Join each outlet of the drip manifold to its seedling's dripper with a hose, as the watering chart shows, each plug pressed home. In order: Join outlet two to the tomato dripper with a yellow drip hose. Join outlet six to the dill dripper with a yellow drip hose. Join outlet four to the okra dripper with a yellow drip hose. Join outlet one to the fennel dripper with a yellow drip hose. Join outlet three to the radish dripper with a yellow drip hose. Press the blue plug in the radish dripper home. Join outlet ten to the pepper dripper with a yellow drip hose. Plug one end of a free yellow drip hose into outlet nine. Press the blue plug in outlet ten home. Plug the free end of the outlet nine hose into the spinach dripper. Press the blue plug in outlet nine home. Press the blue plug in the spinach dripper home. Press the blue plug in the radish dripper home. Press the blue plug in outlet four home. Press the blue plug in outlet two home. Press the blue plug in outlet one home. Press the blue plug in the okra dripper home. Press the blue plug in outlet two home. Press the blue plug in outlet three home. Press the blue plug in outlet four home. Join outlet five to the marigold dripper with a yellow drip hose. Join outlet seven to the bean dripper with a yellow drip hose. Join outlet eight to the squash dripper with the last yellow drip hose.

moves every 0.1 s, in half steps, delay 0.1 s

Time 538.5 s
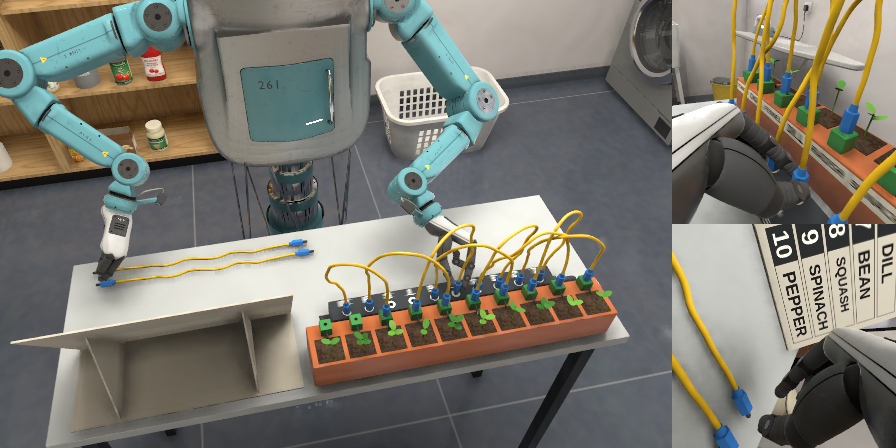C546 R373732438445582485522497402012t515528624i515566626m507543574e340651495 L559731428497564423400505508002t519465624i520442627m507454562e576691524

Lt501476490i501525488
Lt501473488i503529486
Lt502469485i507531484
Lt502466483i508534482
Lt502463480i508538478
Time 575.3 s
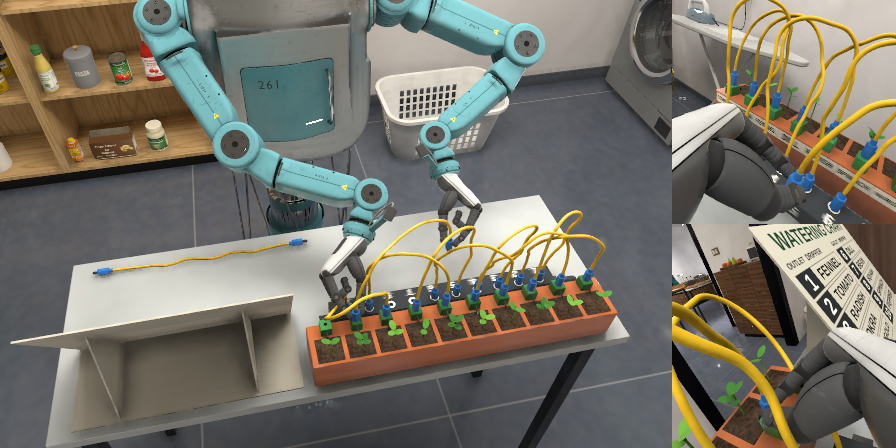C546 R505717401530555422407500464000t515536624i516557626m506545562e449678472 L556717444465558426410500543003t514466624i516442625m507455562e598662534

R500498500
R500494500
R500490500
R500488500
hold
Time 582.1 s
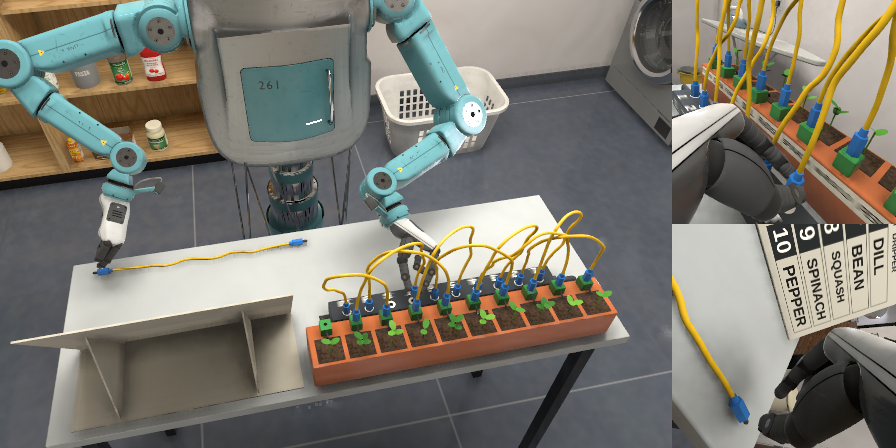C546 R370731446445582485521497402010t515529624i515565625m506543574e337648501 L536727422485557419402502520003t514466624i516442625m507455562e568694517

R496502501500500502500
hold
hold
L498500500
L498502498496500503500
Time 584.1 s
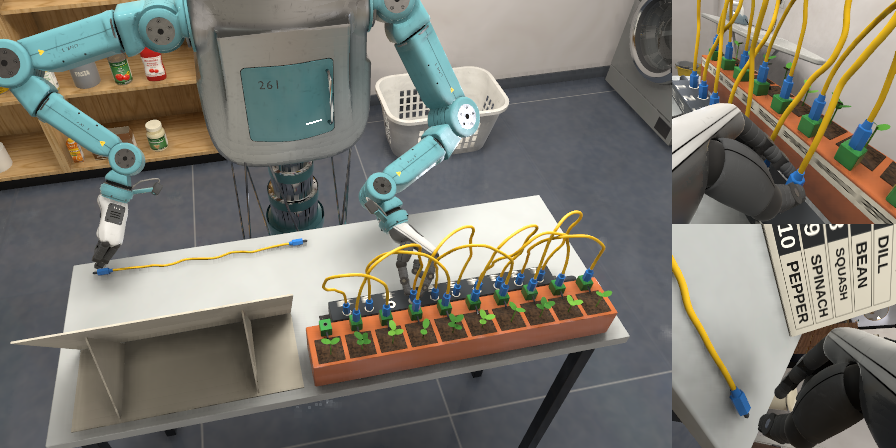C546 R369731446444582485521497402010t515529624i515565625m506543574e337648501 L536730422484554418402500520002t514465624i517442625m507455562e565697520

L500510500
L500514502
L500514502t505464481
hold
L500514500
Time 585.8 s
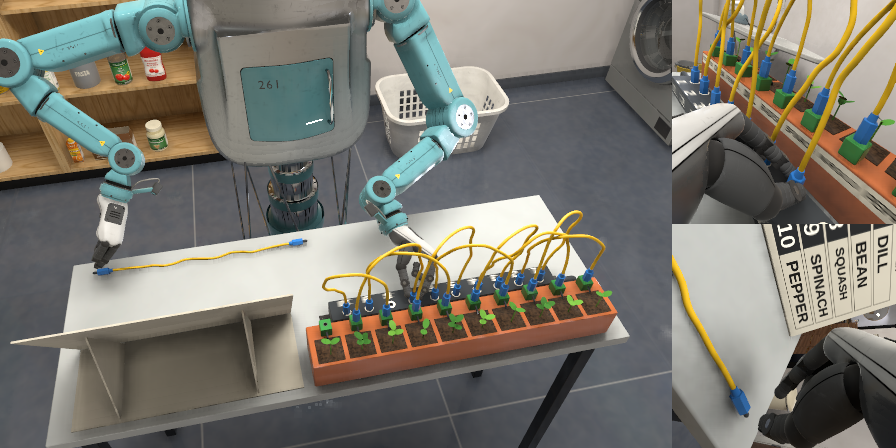C546 R369731446444582485521497402010t515529624i515565625m506543574e337648501 L536732422484554417402500520001t515464624i516442625m507455562e565698521

L500498500
L500492498
L500490498
L500488500
L500492500
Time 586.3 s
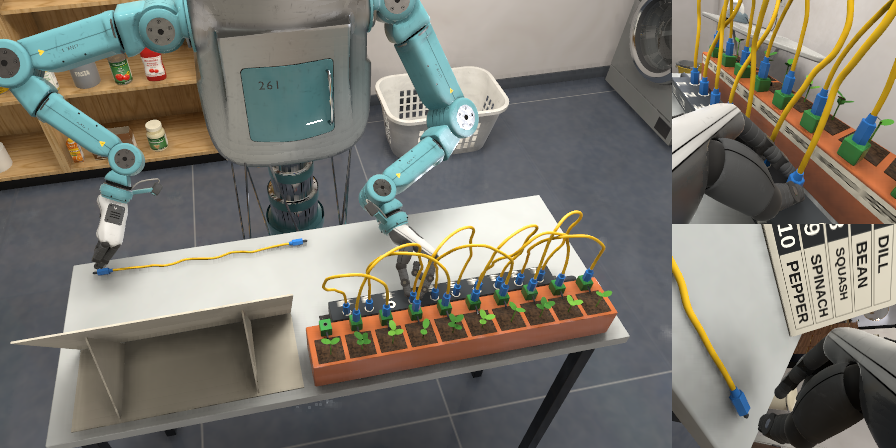C546 R369731446444582485521497402010t515529624i515565625m506543574e337648501 L536732422483555418402500520001t512464623i516442625m507455562e565698521

hold
L502498500
hold
hold
L500500502
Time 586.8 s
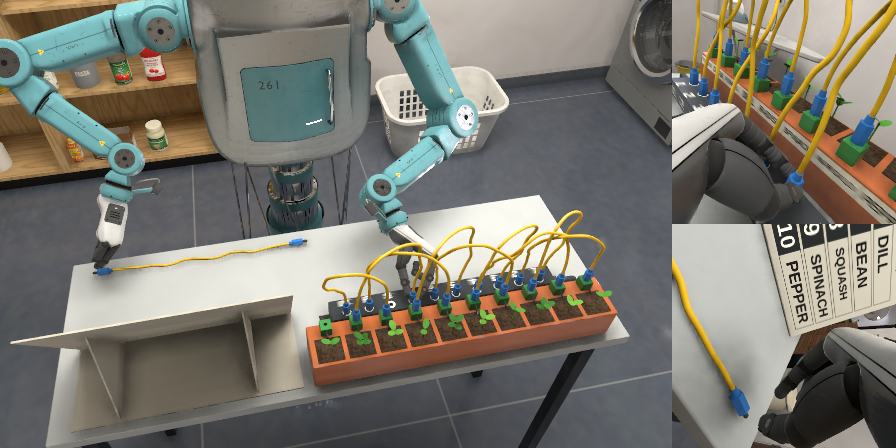C546 R369731446444582485521497402010t515529624i515565625m506543574e337648501 L536732422483555418402500520001t512464623i516442625m507455562e565698521

L500504502
L502510502
L502514502t508465481
L500520502
L500520502
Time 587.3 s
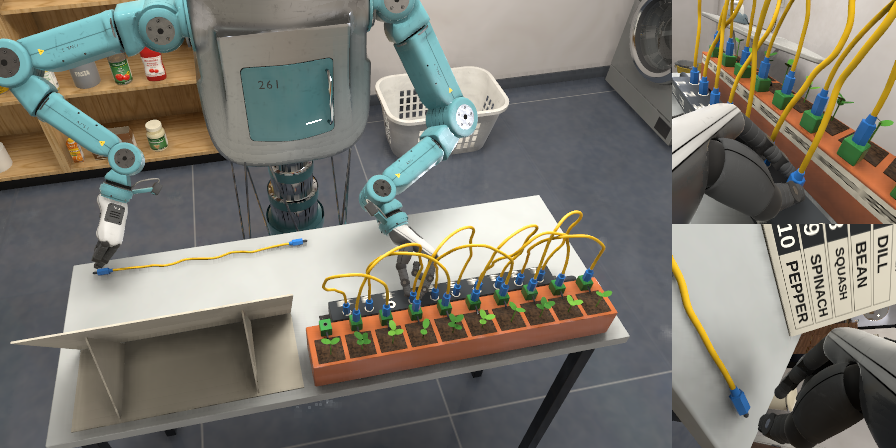C546 R369731446444582485521497402010t515529624i515565625m506543574e337648501 L536732422484554417402501520001t516464623i516442625m507455562e564698521

hold
L500518500
hold
L498518500
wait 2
Le503496493
Le511486482
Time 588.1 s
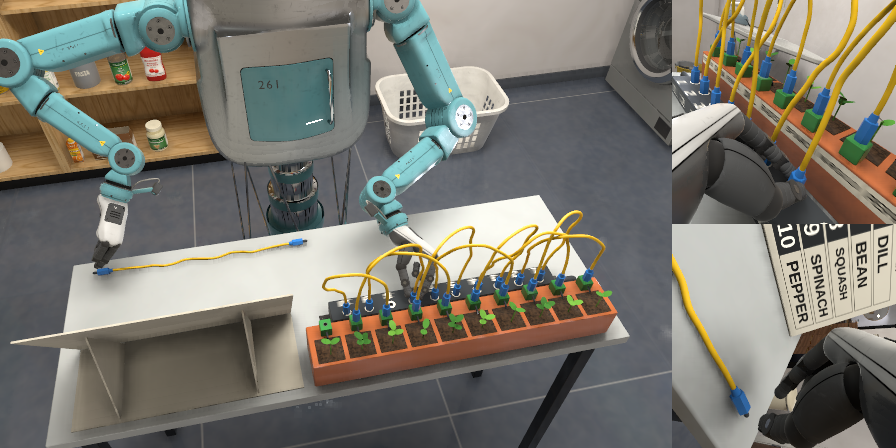C546 R369731446444582485521497402010t515529624i515565625m506543574e337648501 L536733422484553417402501520001t516464623i516442625m507455562e565698521

Le518478474
Lt503465482e517474470
Lt502473488i505529486e513476473
L498510500t500490497i501510497
L498502500t500501500i500499500
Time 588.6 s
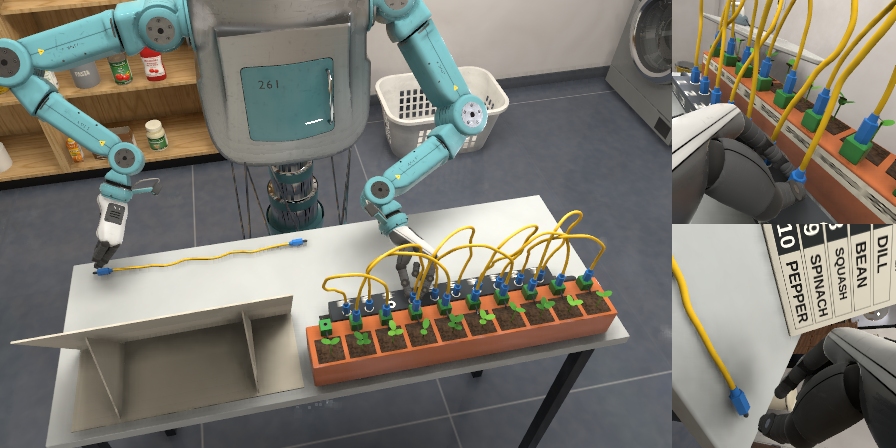C546 R369731446444582485521497402010t515529624i515565625m506543574e337648501 L536733422484553417402501520001t516464623i516442625m507455562e569692515

L498502500t500501500i500499500
L498504502t501502500i500499500
L500502510504500499500t501502500i500499500
L504500520504500497500t501505500i500496500m500500502
L503498528504498497500t499505500i499495499m500503504
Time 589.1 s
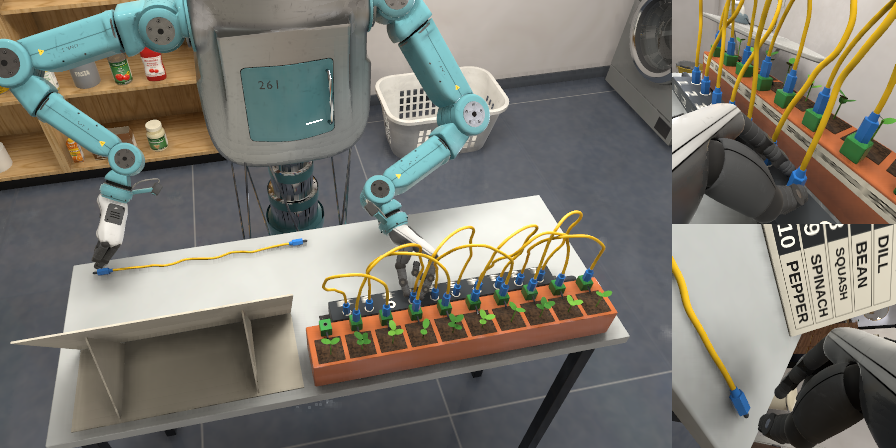C546 R369731446444582485521497402010t515529624i515565625m506543574e337648501 L536732424484556418402501520006t516467624i516439626m507455562e570692516

L500496533504498497500i499497499m500502507
L493488536m500501504
L485480537m500500503
L475472539m500500502
L468466537502502498500t500500501
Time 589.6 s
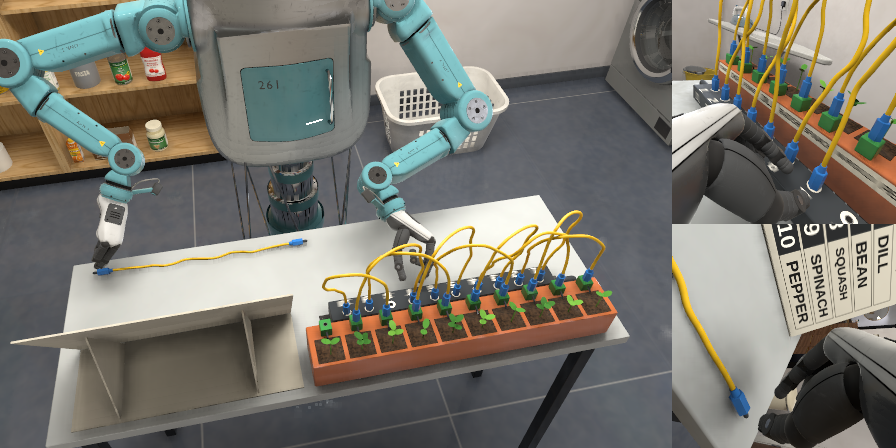C546 R369731446444582485521497402010t515529624i515565625m506543574e337648501 L535729433486557419402502519011t515472624i515435625m507457569e572693521

L467470529508506490500m500500502
L469478518514510485500m500500502
L475484507517514483500m499500502e499490476
L480486502521516480500m499500502
L484488501522516478500m500500502
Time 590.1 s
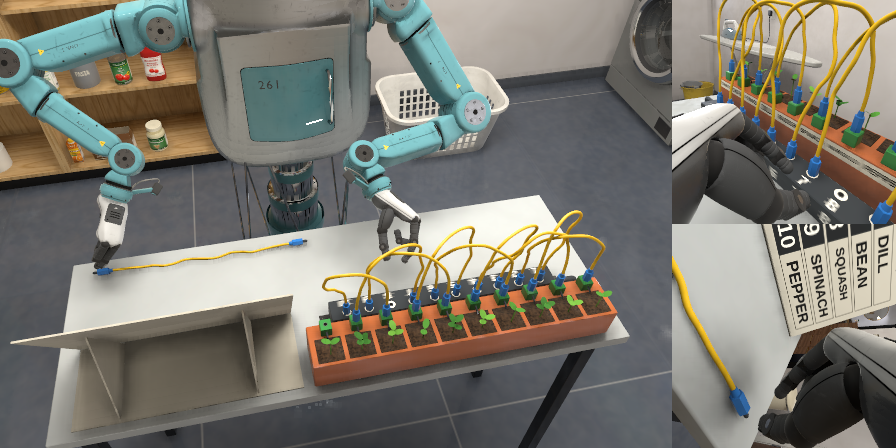C546 R369731446444582485521497402010t515529624i515565625m506543574e337648501 L527723439486567427405511528011t515472625i515435625m506457572e571692517

L484492499522518478500m500500502
L485492497523518479500m500499502
L485494497523516479500
L485494497522516478500
L485494497522518478500e494482467
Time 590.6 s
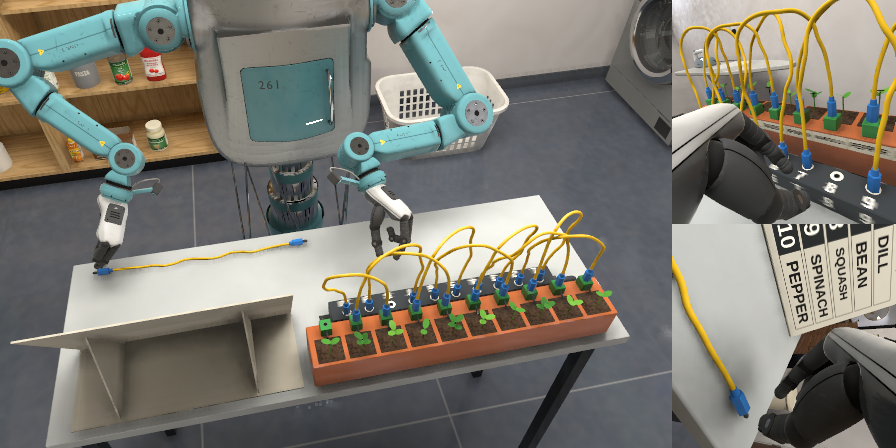C546 R369731446444582485521497402010t515529624i515565625m506543574e337648501 L523721439493584446415523547011t515472625i515435625m506457574e569689510

L485494497522518478500
L485496497522516478500
L481496497523516479500
L480498500523518479500
L480498502522518478500
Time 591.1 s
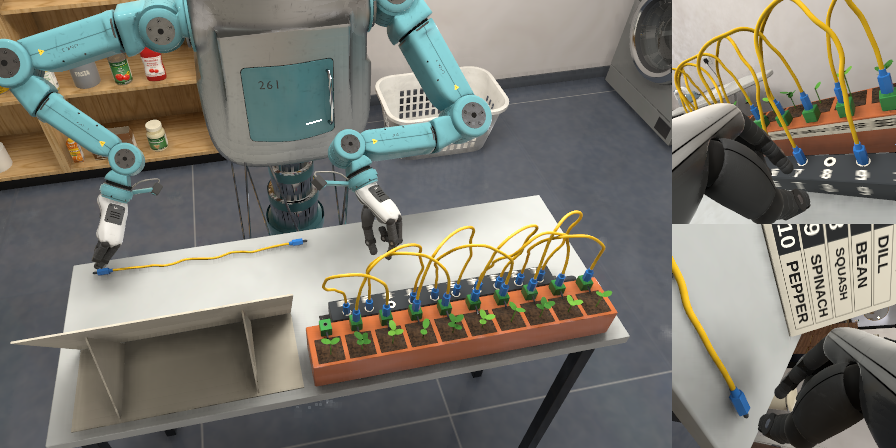C546 R369731446444582485521497402010t515529624i515565625m506543574e337648501 L519720439503593463428528564011t515472625i515435625m506457574e566685501

L480498502522516478500
L476496502522516478500
L474498505522518478500e475484466
L469500510523518479500e473480462
L464500515523518479500e471450442
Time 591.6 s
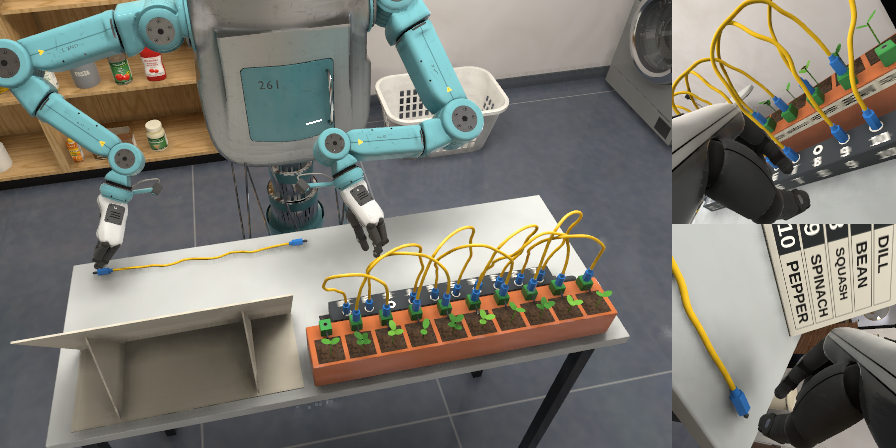C546 R369731446444582485521497402010t515529624i515565625m506543574e337648501 L513720441519596481446527580011t515472625i515435625m506457574e559681493

L463502521523518479500e466404419
L468500526522516478500e459402424
L467502533524514477500e447426443
L462506536524516477500e437446457
L456506537523516479500e431456466
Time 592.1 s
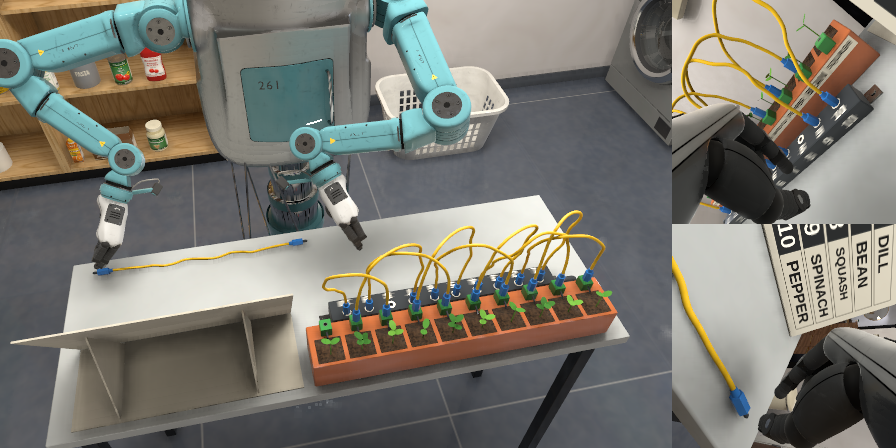C546 R369731446444582485521497402010t515529624i515565625m506543574e337648501 L504721450539592497466518593011t515472625i515435625m506456574e546661476

L452508539523516479500e426466473
L445512543521514480500e417478481
L439514544519512482500e412488488
L436518538514510489500e418500497
L438520528509506494500e427510503
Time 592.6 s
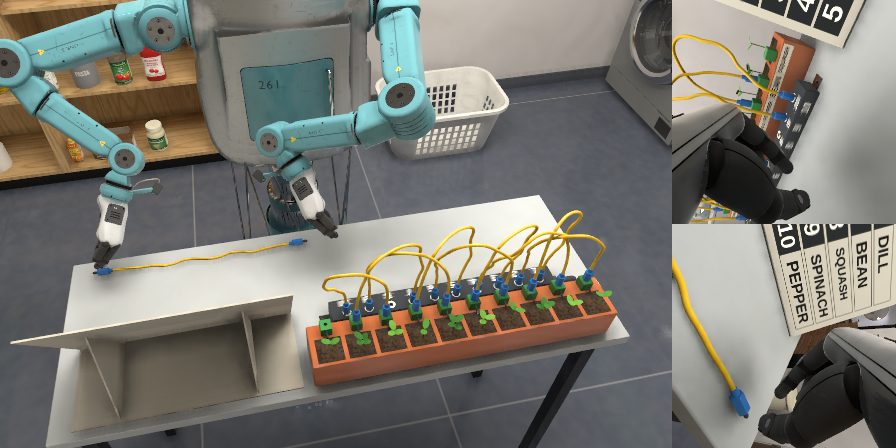C546 R369731446444582485521497402010t515529624i515565625m506543574e337648501 L489724461555584506480506598011t515472625i515435625m506456574e524656472

L443522521506504497500e437516510
L448524516504502497500e446522514
L455522510e456524514
L461520507500502500500e466524515
L469516506500502500500e474520513
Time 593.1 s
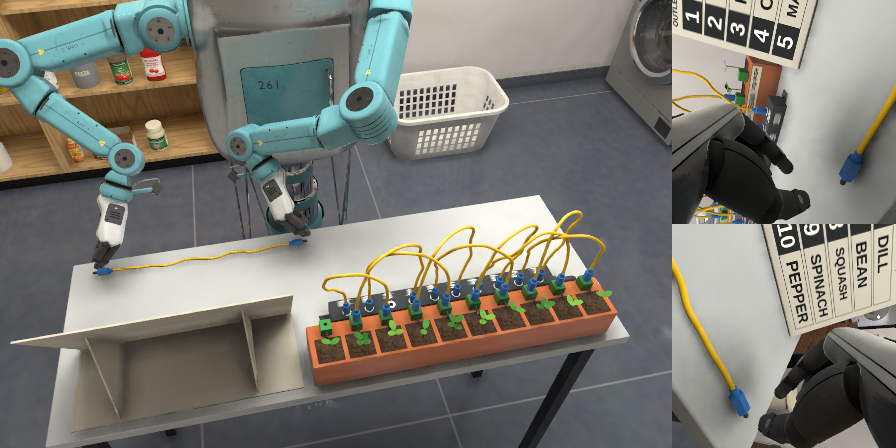C546 R369731446444582485521497402010t515529624i515565625m506543574e337648501 L476730466557582507482504598011t515472625i515435625m506456574e510662475

L476512504e480514512
L482510503e485510509
L486508501e489508506
hold
hold
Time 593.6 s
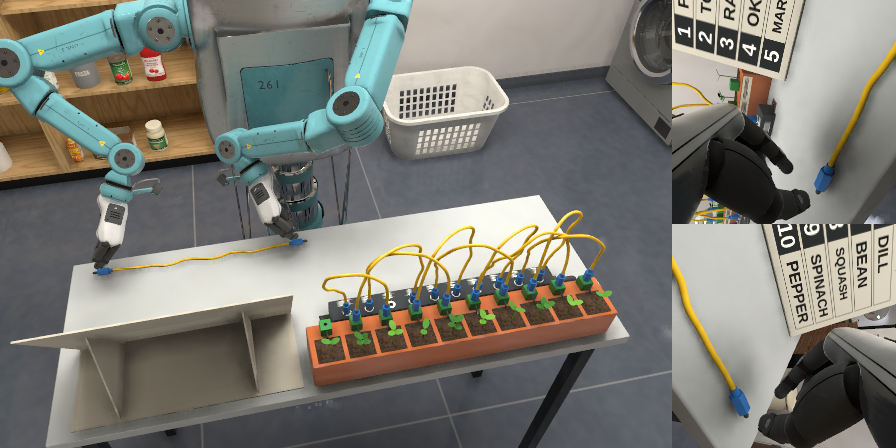C546 R369731446444582485521497402010t515529624i515565625m506543574e337648501 L472732466557582507483503598011t515472625i515435625m506456574e506665478

hold
R502514500 L504514497502500500500e505516505
R502530500502498500500 L506528497e508530511
R504536501 L504532497e507532513
R504532501 L502530498e502526512
